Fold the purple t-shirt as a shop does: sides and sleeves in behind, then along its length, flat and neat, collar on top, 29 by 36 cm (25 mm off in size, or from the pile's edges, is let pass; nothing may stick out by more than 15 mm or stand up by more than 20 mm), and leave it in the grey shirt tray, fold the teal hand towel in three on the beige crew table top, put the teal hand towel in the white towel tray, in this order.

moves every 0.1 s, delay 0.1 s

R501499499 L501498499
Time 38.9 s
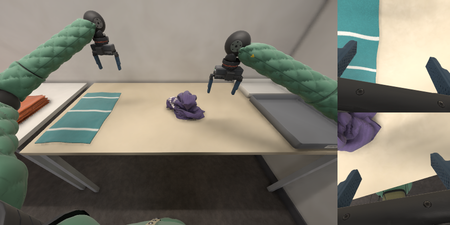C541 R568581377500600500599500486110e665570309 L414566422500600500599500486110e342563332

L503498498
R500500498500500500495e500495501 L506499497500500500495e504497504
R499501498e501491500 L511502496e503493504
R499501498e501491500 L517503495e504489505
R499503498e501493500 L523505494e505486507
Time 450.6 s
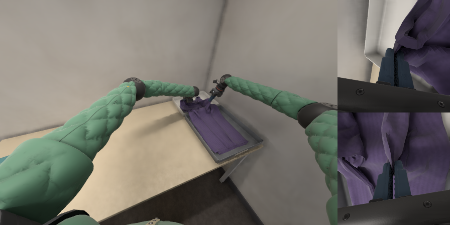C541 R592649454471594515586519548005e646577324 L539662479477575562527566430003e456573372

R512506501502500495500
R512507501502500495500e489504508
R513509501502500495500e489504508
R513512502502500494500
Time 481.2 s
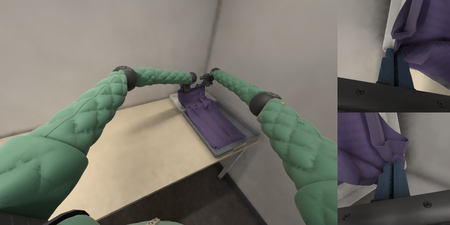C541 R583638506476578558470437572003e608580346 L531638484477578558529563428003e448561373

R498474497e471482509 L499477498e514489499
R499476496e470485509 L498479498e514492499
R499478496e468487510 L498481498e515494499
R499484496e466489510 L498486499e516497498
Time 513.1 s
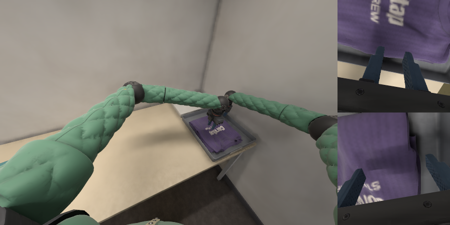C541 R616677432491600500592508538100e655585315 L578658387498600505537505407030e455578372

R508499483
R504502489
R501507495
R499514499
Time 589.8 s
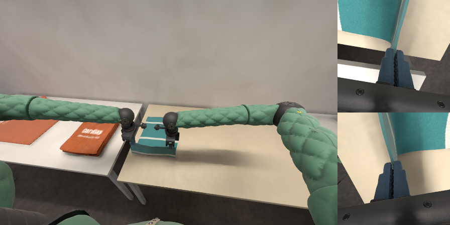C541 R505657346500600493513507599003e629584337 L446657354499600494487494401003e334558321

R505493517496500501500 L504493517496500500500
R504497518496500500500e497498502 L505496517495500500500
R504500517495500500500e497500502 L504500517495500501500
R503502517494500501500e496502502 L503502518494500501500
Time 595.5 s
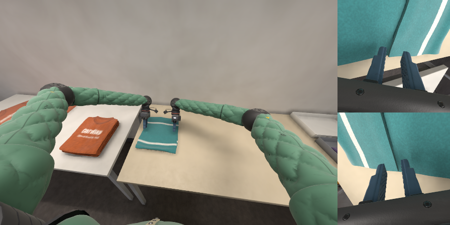C541 R513679396494585447511553584024e608599342 L454679404493584447488446416024e376572356

hold
L500499499
hold
hold
R501497503502500500503 L501497503501500500503
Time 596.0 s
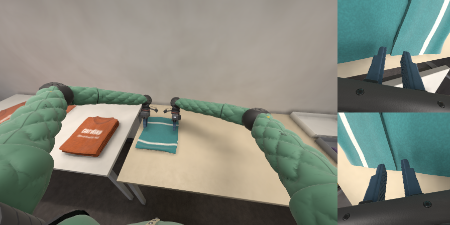C541 R513679397494585448511552584024e608598342 L454679405493585449488448415024e376571355

R502495508504500500506 L502494508503500500506
R502491516506500499500 L502491514506500499500
R503490522508500499503e488489507 L502490520508500499503
R502488526509500499500 L503489525509500499500
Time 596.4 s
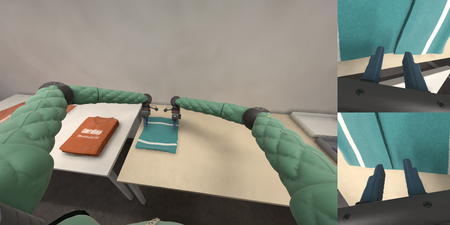C541 R513678400494588452511548587030e607597343 L454677408493587452488452413030e376570356

R503489528510500499503 L504488528510500499503
R503491528510500499500 L504490527510500499500e513497507
R504493528510500499500 L503493526511500499500
R504498525510500499500 L504497524510500499500
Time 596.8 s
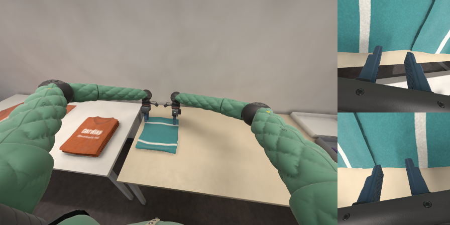C541 R514674412496593464512536592036e605591345 L455674420495593464487463408036e377568356

R504503523509500499503 L504502523509500499503
R504506525510500499500 L504506525509500498500
R504508526510500498500 L504509526510500498500
R504510525510500498500e481504505 L504510525510500499500e518510508
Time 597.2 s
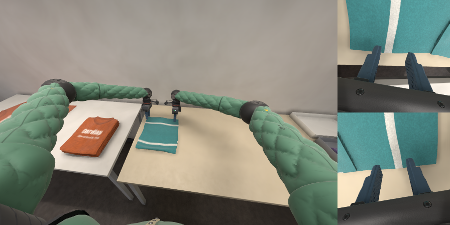C541 R515676423497597476512524596039e603590346 L456676430497597476486476404039e379569358

R504511524510500499504e481504505 L504510525510500499503e519510510
R504510521509500499500 L504509521509500499500
R503508518507500499500 L504509518507500499500
R502506513505500500500 L503506513506500500500
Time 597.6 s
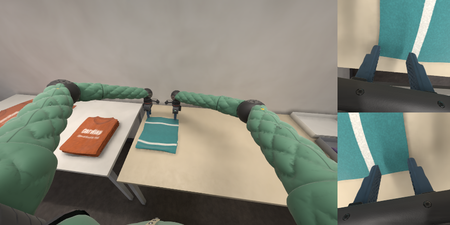C541 R517680433499599489513511599043e600590347 L458680440499599489486489402042e382570359

R502504508504500500500 L502504508504500500500
R502501503 L500501503
R501499500501500500504 L500499500501500500505
hold
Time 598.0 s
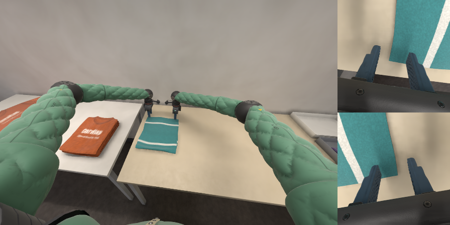C541 R517683437500600494513506599043e598591347 L459683445499600494486494401042e384572359

hold
R501499499500500500497 L501498499500500500497
hold
hold
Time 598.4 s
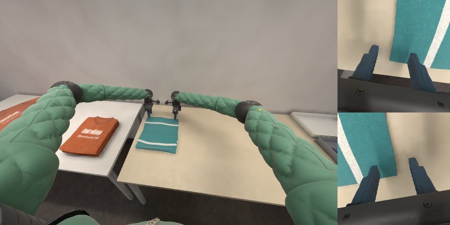C541 R517683438500600494513506599047e598591348 L459683445499600495486495401047e384572360

R501498498
hold
hold
hold
hold
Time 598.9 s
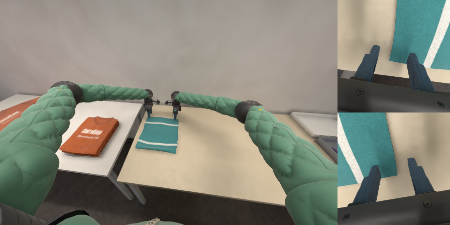C541 R517683437500600494513506599044e598591347 L459683445500600495486495401044e384572360

R500498498
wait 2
R501498499 L500497498
hold
R501499499500500500503 L500499499500499500503
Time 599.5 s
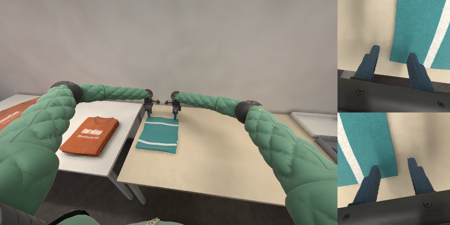C541 R517683437500600494513506599044e598591347 L459683445499600495486495401044e384572359

R501502499 L501502499
R501505499500500500496 L501505499500500500494
R501508499 L501507499
R501508499500500500491 L500508499500500500491
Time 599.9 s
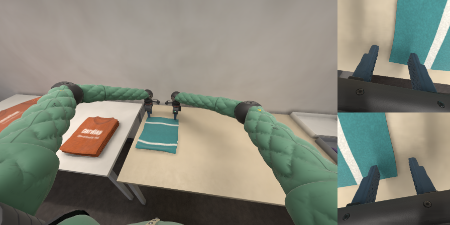C541 R517684438500600494513506599047e598592347 L458684445500600495486495401047e384573360

R500509499 L500509499
R500507499 L500508499
R501506499 L501507499e516511506
R501503499 L501503499
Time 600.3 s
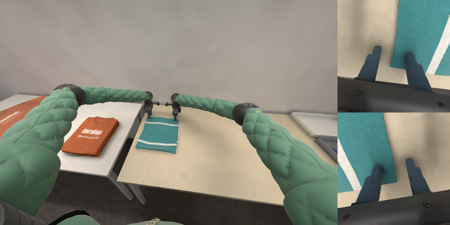C541 R517688438500600494513506599038e596594347 L458688445500600494486494401038e385575360

L501500499
R501501498500500500493 L500501498499500501492
R500501497499500500500 L500500497
R500501496499500500488 L500500496499500500488
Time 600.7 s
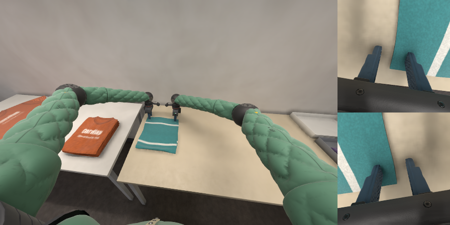C541 R517689438500600494513506599038e596595347 L458689445499600494487494401038e386576361

R500500495499500500500 L500500496499500500500
R501501495499500500495 L500500496499500500494
R501501495498500501500 L500500495498500501500
R500501495498500501493 L499500495498500501494
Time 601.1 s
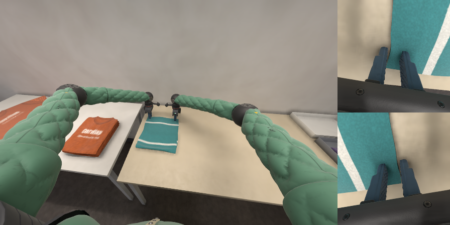C541 R517689437500600492513508599021e596595347 L458689444499600492486492401020e386576361

R500501495497500500500 L500500495498500500500
R500501495497500500493 L500500495498500500493
R500500494497500500500 L499500495497500501500
R501501494498500500494 L499500495497500501494
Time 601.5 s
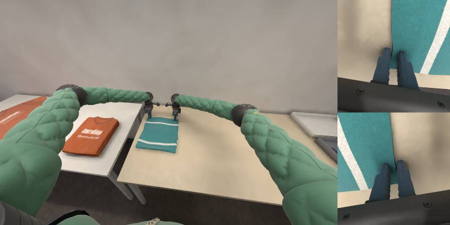C541 R517689436499599488513512598012e595596347 L458689443499599489486489402012e386576360

R501501494499500500494 L500500495499500500494
R501501495 L500501495500500500500
hold
hold
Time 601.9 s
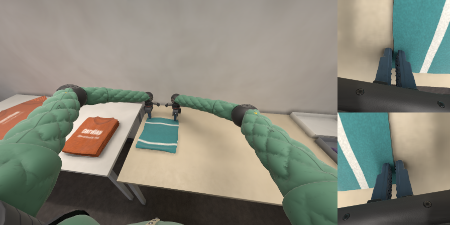C541 R517689435499599487513513598008e595596347 L458689442499599487486487402008e387576361

hold
L499500497
R500501497
hold
hold
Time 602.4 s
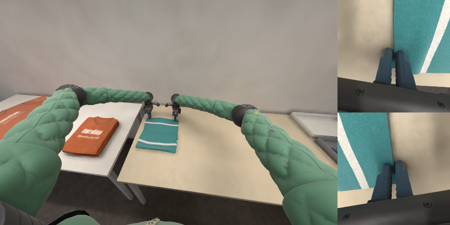C541 R517689434499599487513513598008e595596347 L458689442499599487486487402008e386576360

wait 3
R501498497 L500498498
R501495496e492500502 L500494497
R501491495501500500500 L500490496501500500500
R500487495502500500500 L500487495502500500500
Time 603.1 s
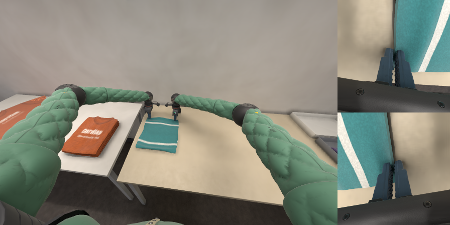C541 R517688434499599487513513598006e596595347 L458688441499599487486487402005e386575360

R500485495502500500500 L500485495502500500500e502496501
R501485496502500500500 L500485495502500500500
R501488496 L500486497
R500491497501500500500 L500490497501500500500
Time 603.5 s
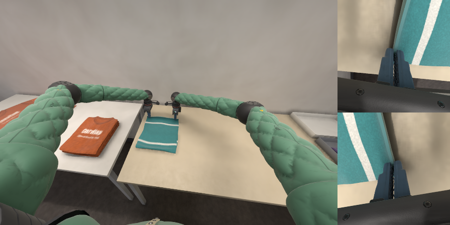C541 R517682432499599490513510599004e600592347 L457683440499599490486490401004e382571359

R500494498 L500494498
hold
L501498499
hold
R501497498 L501497498
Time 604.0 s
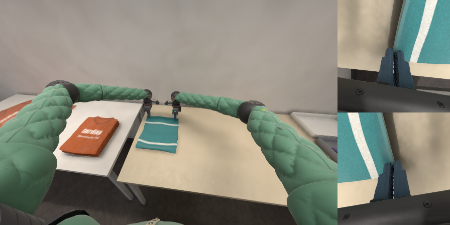C541 R517681432499600490513510599004e601591347 L457681439499600490486490401004e381570358

R501495495 L500495495501500500500
R500491492501500500500 L500491492
R499487487502500500500 L499486487502500500500
R499482483503500500500 L498482484503500500500
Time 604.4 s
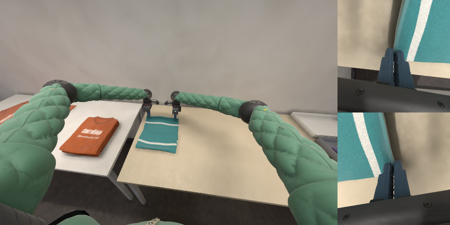C541 R516679430499600491513509599004e602590346 L457679437499600491486491401004e379569357

R499480480503500500500e509492499 L498480481503500500500
R498479479503500500500 L498479480503500500500e489491494
R498480480503500499500 L498479480503500500500e491490495
R498479480503500499500 L498479480503500499500
